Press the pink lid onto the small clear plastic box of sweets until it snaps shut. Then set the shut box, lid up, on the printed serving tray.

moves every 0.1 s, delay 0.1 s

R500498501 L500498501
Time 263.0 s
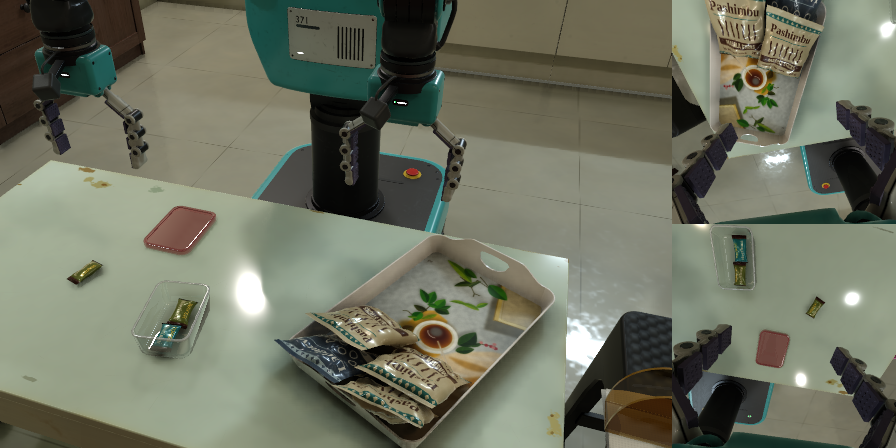C537 R416611439501600499406501533116e439478504 L522612419500600500405500531116e533473477

R500501501 L500501501
R500508501e499511498 L500507501e500511498
R500515500e500519499 L500515501e500518499
R500518500e500522499 L500518500e500522500
R500513500 L500513500
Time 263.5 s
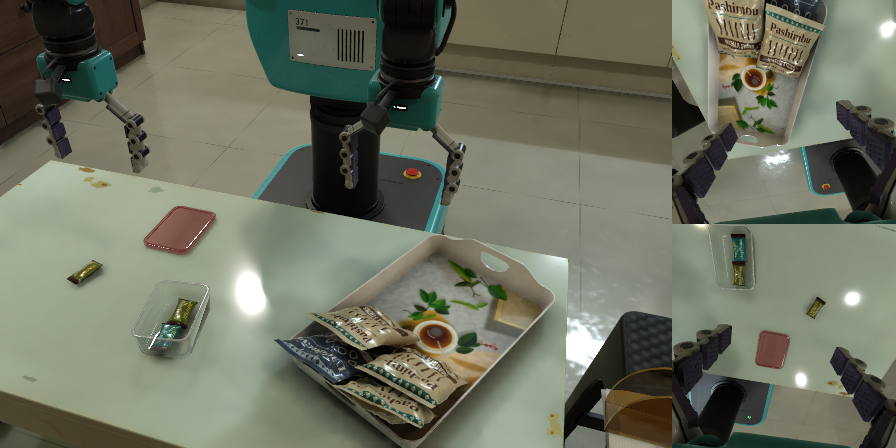C537 R416614439501600499406501533116e439480503 L522614419500600500405500531116e533476477

hold
hold
hold
hold
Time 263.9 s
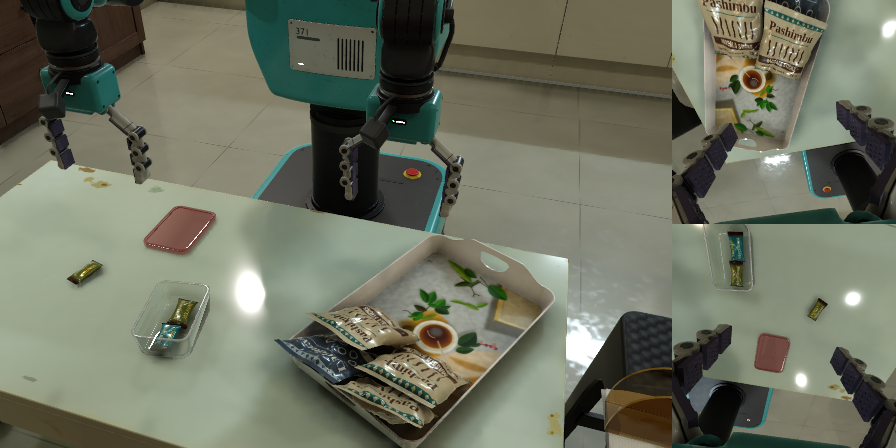C537 R416618439501600500406501533116e439484503 L522618419500600500405500531116e533479477

R491499505500502500500 L490502501499499500460
R481499509500504500500 L479506501499499500460
R469499514500507500500 L464511501498498500460
R464499515500508500500 L453516502498497501460
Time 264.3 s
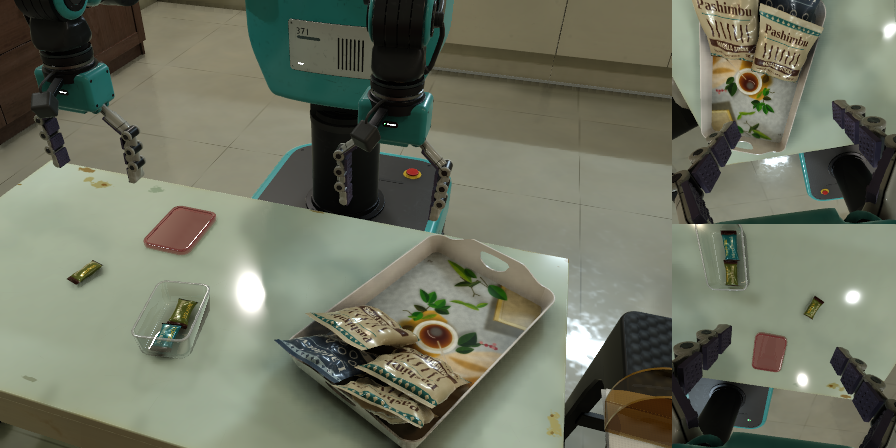C537 R412618441501600500407501536116e438484504 L517620419500600499405500530100e532480476

R466498514500508500500 L444518502497496501460
R473498511500506500500 L439519503497496501460
R484498507 L436519502497495501460
L435519502497495502460
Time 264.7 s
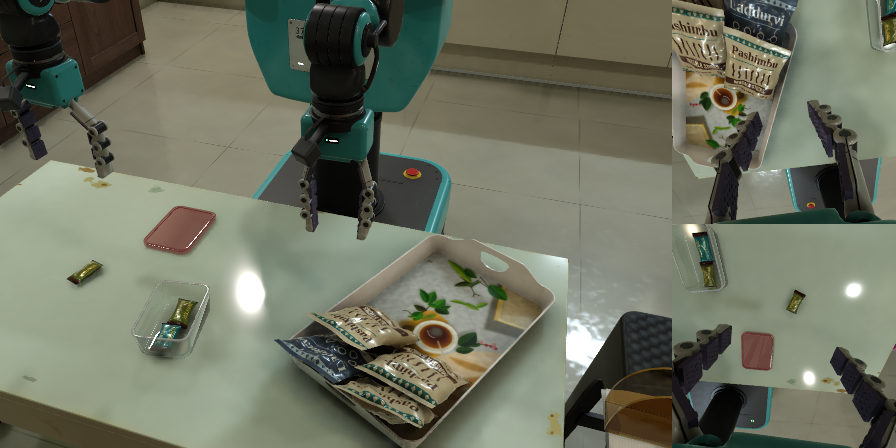C537 R402618445501600499410502543116e432484506 L499626419500600496403501526048e522486475

L435520500496495502463
L435521500496495502500
L437522501496495501500
L438522502497495501500
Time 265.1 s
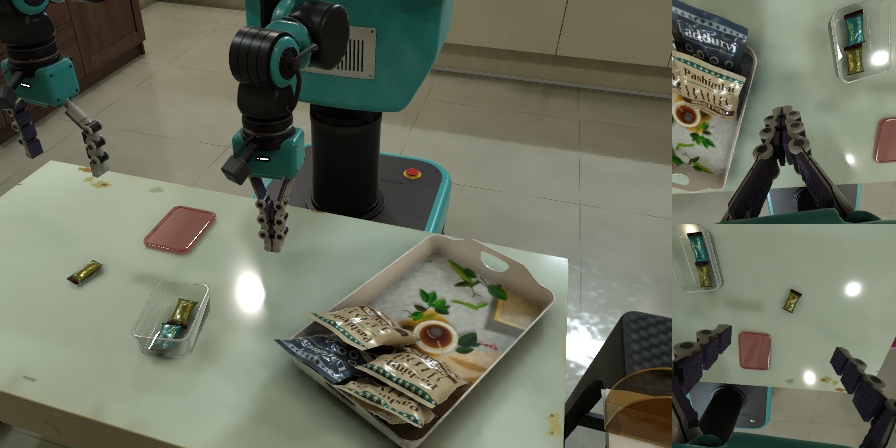C537 R400618445501600499410501544116e431484507 L479633419499600493402501520000e509494475

L439522502497496501500
L439521501497496502500
L442520501497497502500
L449519501498497501500
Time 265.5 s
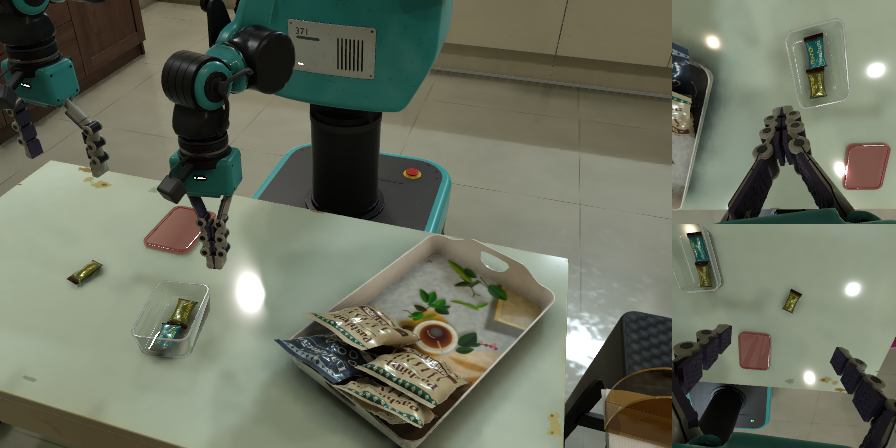C537 R400618445501600500410501544116e431484507 L455642420499599489401501514000e497504477

L462518501
L476517501
L488511501499500501500
hold
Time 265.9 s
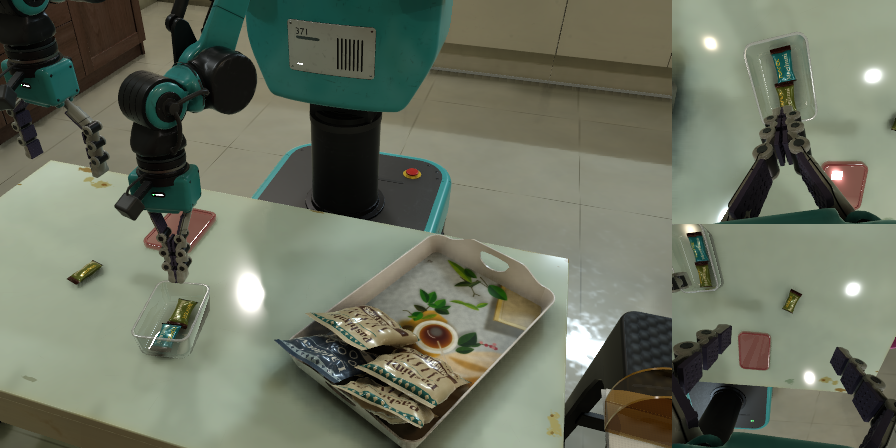C537 R400618445501600500410501544116e431484507 L442649420500599488401501512000e489515479

hold
hold
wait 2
R501497501 L501497500
hold
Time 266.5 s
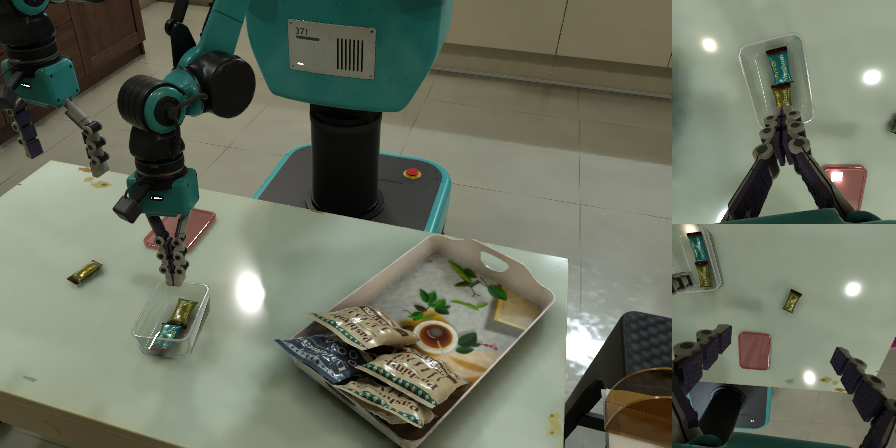C537 R400618445501600500410501544116e431484507 L442649420499599487401500512000e489516479

L502497500
hold
R501498500
hold
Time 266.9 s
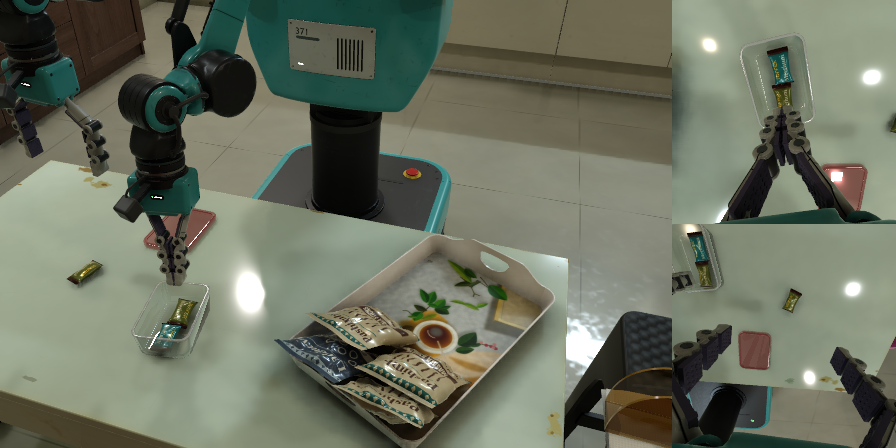C537 R401618446501600500410501544116e431484507 L442649420499599487401500512000e489516479

hold
L500505500
L499513500
R501498501 L500521502500501500500
L501523507
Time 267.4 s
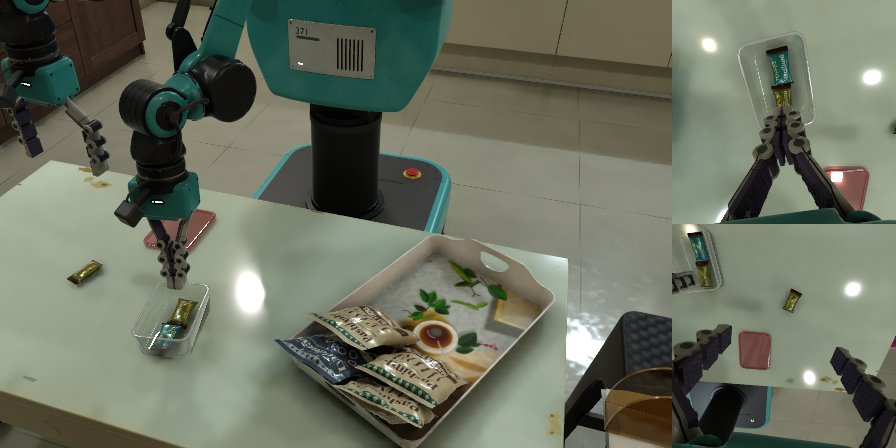C537 R401617445501600499410501544116e431484507 L442651420499599487401500512000e489517479

L503517518
L505508527
L506501534
L507498536
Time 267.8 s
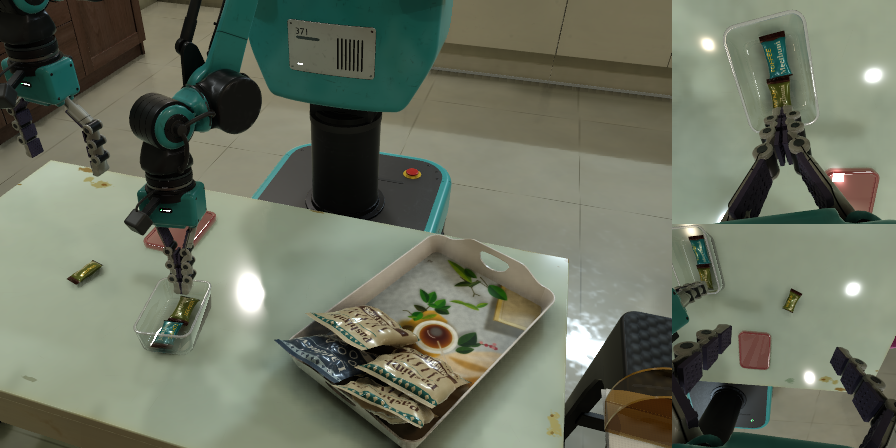C537 R401617446501600500410501544116e431484507 L443658426499599487401500513000e487521479

L506498535
L506499533
L504499527
L503499521
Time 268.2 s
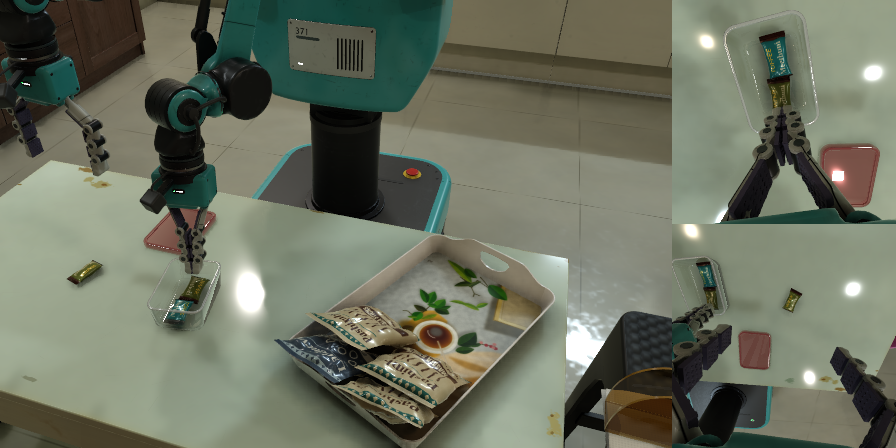C537 R401617446501600500410501544116e431484507 L445658438499599486401500513000e485517483

R501498500 L502499512
hold
hold
hold
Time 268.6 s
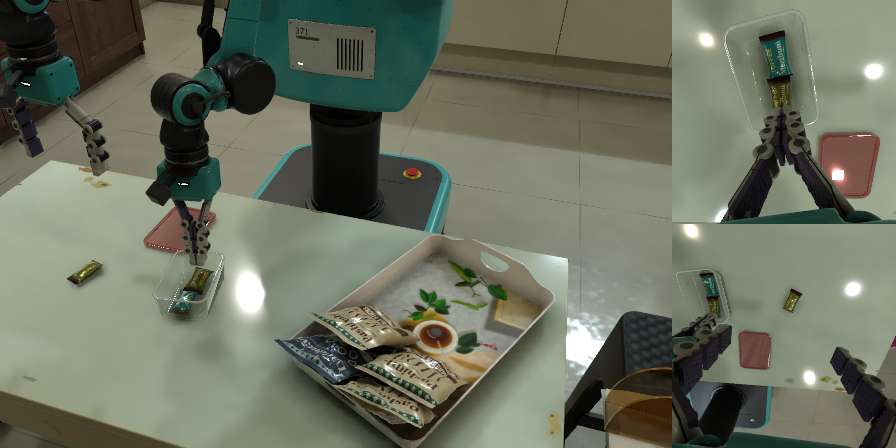C537 R401617446501600500410501544116e431484507 L445658442499599487401500513000e484516484

R493498505500502500500 L499491502
R483498510500504500500 L497484505501500501500
R471498518500507500500 L493477514501501501500
R463499523500509500500 L488476524502503500500
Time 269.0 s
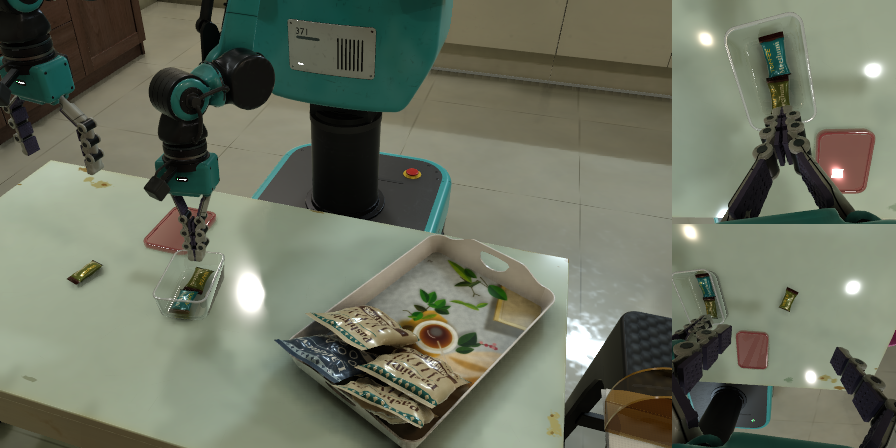C537 R397617447501600500411501546116e430484507 L444655442498599487401500513000e484514485

R461499525500510501500 L483481538504505499500
R462498524500510501500 L478487548506508499540
R469498520500508501500 L476496554507509499540
R477498515500506500500 L475503555507510499540
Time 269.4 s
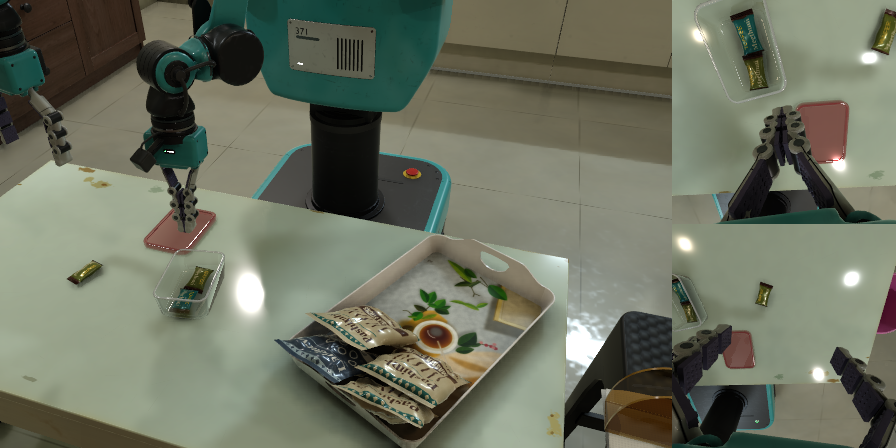C537 R384618455501600499417501556116e424484511 L438649455499600492402500520000e481508491

R487498509 L478511550506509498540
R495498505 L481517541505507499540
L488520527504504499540
R501498501500500501500 L494519515503502500540
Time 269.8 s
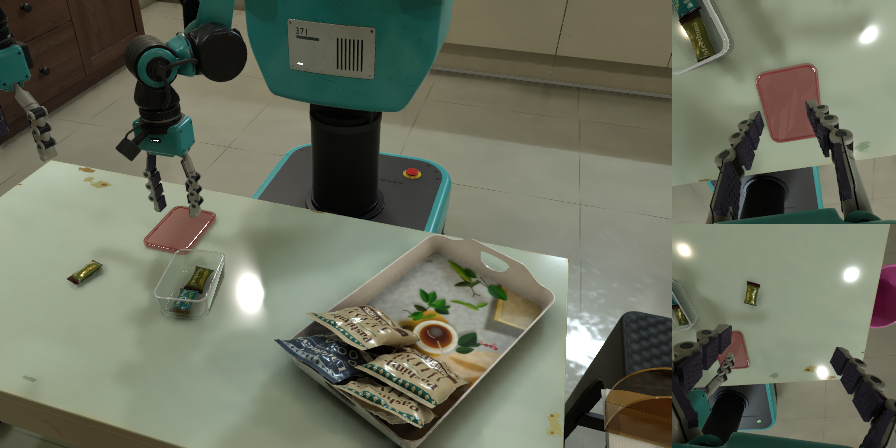C537 R380618458502600499419502559116e421484513 L432653470500600498404501529056e475511498

L498513506501501500536
hold
hold
hold
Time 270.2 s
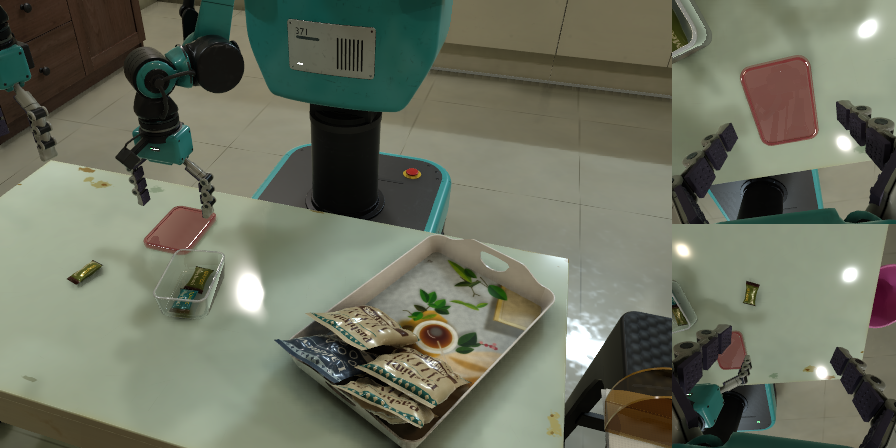C537 R379617459501600499419501559116e421484513 L430658474500600500405500530116e473516499

L502506501
L502513502
L502519502
L501520502
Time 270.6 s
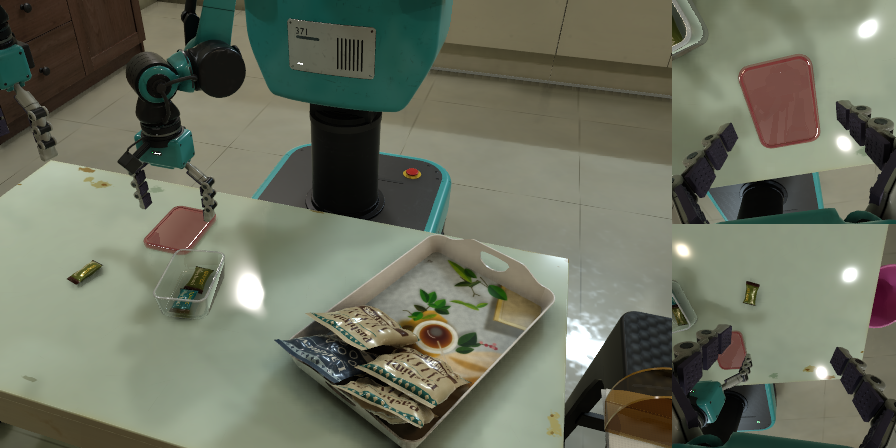C537 R380617459501600499419501559116e421484513 L430660474500600500405500530116e472518499

L501516501
L501511500
L501505500
hold
